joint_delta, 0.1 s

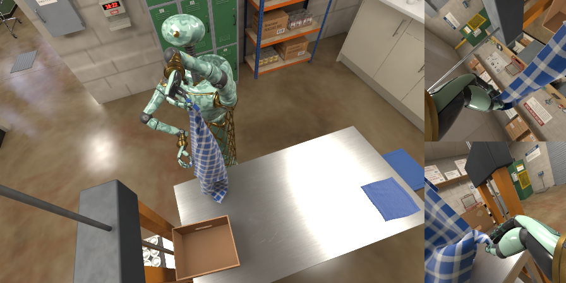R joints 72 16 51 111 -33 71 18, 374 79 134, 24 92 -29, 97 -26 0, 10, tips 12 29 105, 18 51 106, 4 52 106. L joints 160 7 66 44 -108 -89 -36, 414 237 702, 26 96 -14, -97 26 0, 0, tips 13 -34 105, 19 -43 106, 3 -38 105. Torso joints 840. Camera 722 527 1122, -44 -34 -83, -46 88 -11

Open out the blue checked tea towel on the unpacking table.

R500507496507494503501543t500477500i500521498m500519500 L500500500499500500499500t502477490i496517492m501507496
